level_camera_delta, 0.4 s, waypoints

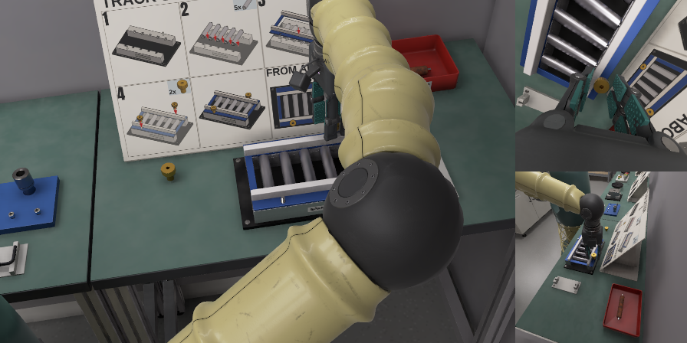R 75 766 797, 0 100 -1, -36 1 93, 35. Camera 1700, -5 74 67, 100 7 0

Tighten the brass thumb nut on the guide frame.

R500500500500444500500
